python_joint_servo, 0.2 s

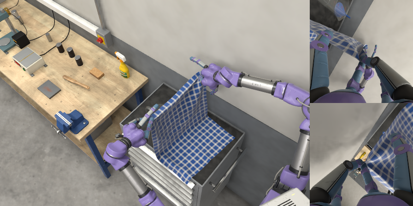R joints -7 139 96 -87 48 115, 678 -580 394, 65 -32 -69, 31 94 -14, 0, tips 0 -8 181, 115 0 177, -1 9 183, -115 0 177. L joints 72 -16 51 -148 106 -12, 737 -177 400, 1 -97 -24, 98 -4 22, 0, tips 0 10 181, 115 0 177, -8 -2 180, -116 0 177. Camera 166 390 1640, 40 -43 -81, -80 -60 -7
right.servo_j([-0.125, 2.432, 1.676, -1.527, 0.829, 2.009])
right.gripper.move(0.000)
right.move_thumb(0.000, -0.008, 0.181)
right.move_index(0.115, 0.000, 0.177)
right.move_middle(-0.001, 0.009, 0.183)
right.move_ring(-0.115, 0.000, 0.177)
left.servo_j([1.250, -0.274, 0.888, -2.577, 1.849, -0.201])
left.gripper.move(0.000)
left.move_thumb(0.000, 0.010, 0.181)
left.move_index(0.115, 0.000, 0.177)
left.move_middle(-0.008, -0.002, 0.180)
left.move_ring(-0.116, 0.000, 0.177)

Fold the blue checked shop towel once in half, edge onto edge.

right.servo_j([-0.193, 2.436, 1.653, -1.532, 0.745, 2.066])
right.move_thumb(0.000, 0.010, 0.170)
right.move_index(0.116, 0.000, 0.177)
right.move_middle(0.000, -0.018, 0.168)
right.move_ring(-0.116, 0.000, 0.177)
left.servo_j([1.244, -0.275, 0.843, -2.570, 1.770, -0.225])
left.move_thumb(0.000, -0.009, 0.170)
left.move_middle(0.000, 0.018, 0.168)
